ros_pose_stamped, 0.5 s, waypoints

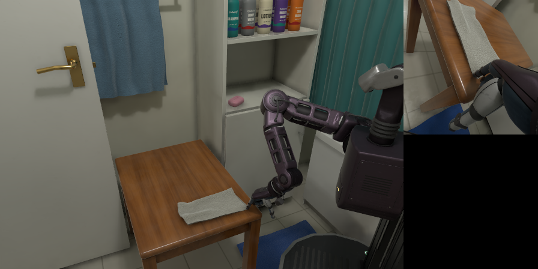R 356 16 517, -7 1 -100, 98 -17 -7, 60, tips 13 -9 103, 13 90 103, 5 36 62, -8 34 55, -18 33 50. Camera 239 829 1299, 34 -80 -49, -92 -38 -2
pose: {position: {x: 0.3557, y: 0.0165, z: 0.5167}, orientation: {x: -0.765, y: -0.643, z: 0.023, w: 0.027}}
gripper: {position: 0.0601}
thumb: {thumb_x: 0.0130, thumb_y: -0.0095, thumb_z: 0.1033}
index: {index_x: 0.0128, index_y: 0.0900, index_z: 0.1035}
middle: {middle_x: 0.0054, middle_y: 0.0364, middle_z: 0.0620}
ring: {ring_x: -0.0081, ring_y: 0.0339, ring_z: 0.0552}
little: {little_x: -0.0181, little_y: 0.0332, little_z: 0.0497}

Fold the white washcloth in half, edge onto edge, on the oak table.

pose: {position: {x: 0.3500, y: 0.0101, z: 0.5155}, orientation: {x: -0.765, y: -0.643, z: 0.024, w: 0.027}}
gripper: {position: 0.0594}
thumb: {thumb_x: 0.0130, thumb_y: -0.0096, thumb_z: 0.1033}
index: {index_x: 0.0127, index_y: 0.0889, index_z: 0.1035}
ring: {ring_x: -0.0081, ring_y: 0.0339, ring_z: 0.0553}
little: {little_x: -0.0179, little_y: 0.0333, little_z: 0.0490}
